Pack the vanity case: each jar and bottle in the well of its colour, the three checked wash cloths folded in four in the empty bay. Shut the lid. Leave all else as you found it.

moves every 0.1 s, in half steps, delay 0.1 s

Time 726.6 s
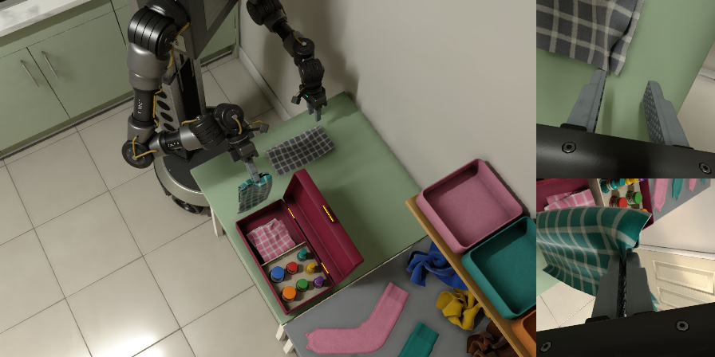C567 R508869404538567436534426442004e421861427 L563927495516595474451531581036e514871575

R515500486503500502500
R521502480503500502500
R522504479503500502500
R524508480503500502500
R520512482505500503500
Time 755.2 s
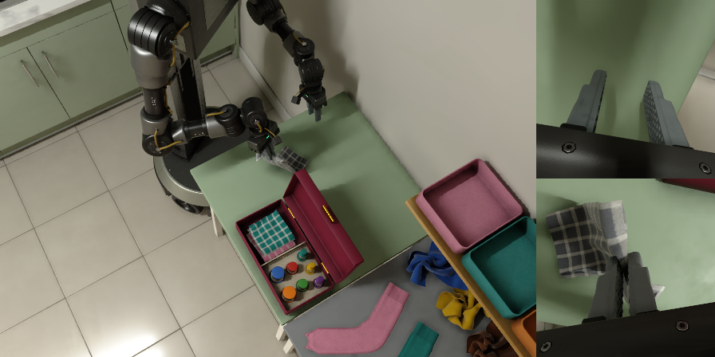C567 R521904441528592474443495418007e430868439 L563927495516595474451531581036e514871575

R482466473483472496500
R482464473482472495500
R482464473482472495500
R482466473482474495500
R484468474483474496500
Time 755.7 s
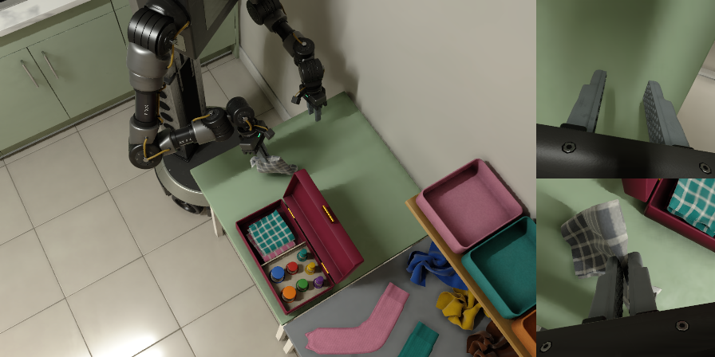C567 R516895434540586468464482408007e422860425 L563927495516595474451531581036e514871575

R487470474483474500500
R485472475481474506500
R485472475479476510500
R485474475478478511500
R489474473476480513500
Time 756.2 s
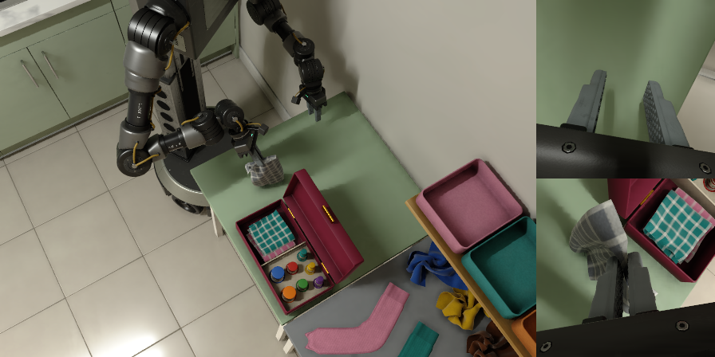C567 R512887427546581464486467407007e416854417 L563927495516595474451531581036e514871575

R491476472476482513500
R489476473475482512500
R489474473473482511500
R489474473473482511500
R492474473474484509500
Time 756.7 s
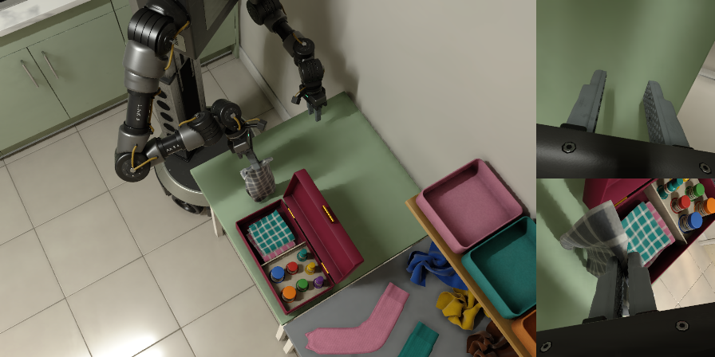C567 R509880420544577454507446416007e417849410 L563927495516595474451531581036e514871575

R496474471475486512500
R501472467475486515500
R504472466479488517500
R507472466479490517500
R509476470480494515500
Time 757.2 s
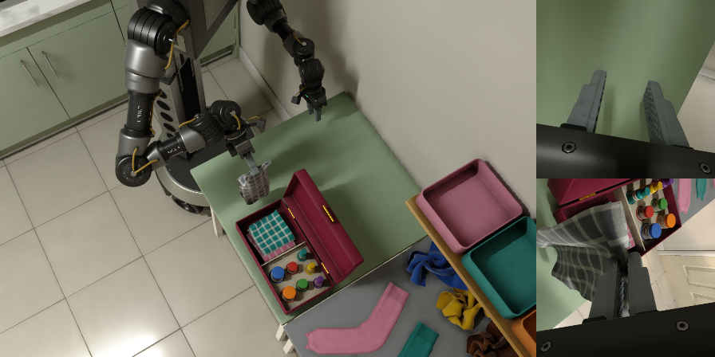C567 R508873412543571444524431431007e419845404 L563927495516595474451531581036e514871575

R508480474482496512500
R507486483487496508495
R505490489492498504500
R502494494
hold
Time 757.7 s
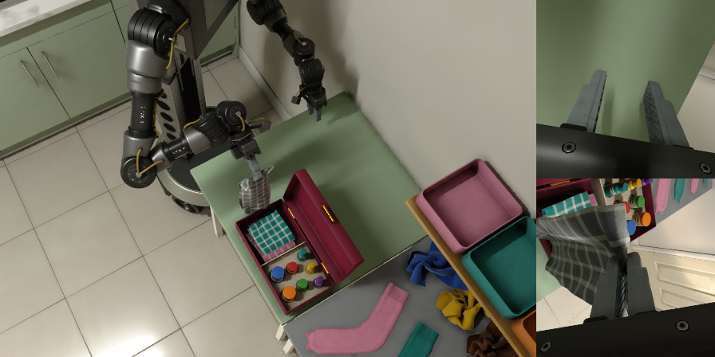C567 R510869407539567437534426442005e424845403 L563927495516595474451531581036e514871575

hold
hold
hold
hold
hold
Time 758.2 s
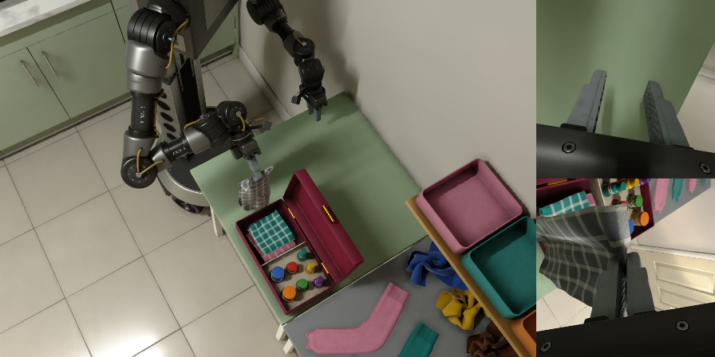C567 R510869406538567436534426442005e424845403 L563927495516595474451531581036e514871575

hold
hold
hold
hold
hold
